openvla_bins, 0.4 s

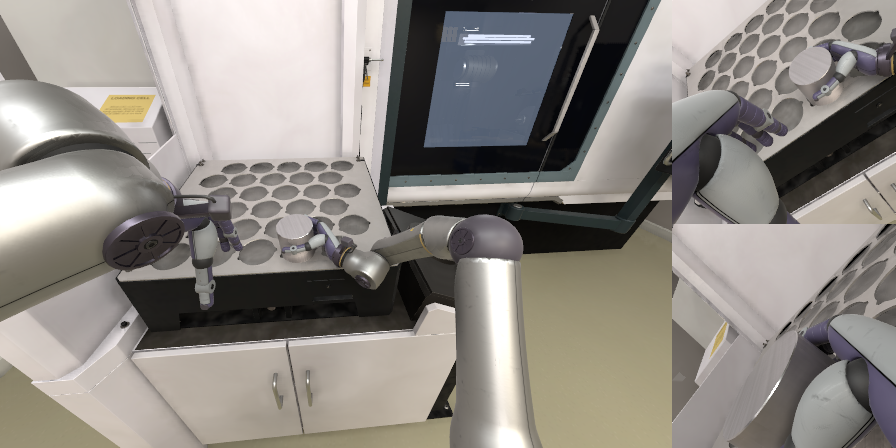R -131 29 678, -100 1 2, 1 -67 74, 91, tips 14 -6 135, 27 104 137, 5 100 138, -16 103 134. L -188 71 385, 0 85 53, 10 53 -84, 106, tips 17 12 136, 28 -115 137, 6 -116 138, -18 -116 134. Camera 1466, 0 -85 -53

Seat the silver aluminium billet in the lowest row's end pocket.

134 108 111 128 129 126 183 127 131 128 128 128 128 128 129 128 127 130 128 128 128 128 128 128 128 255 128 128 128 128 128 128 128 128 128 128 128 128
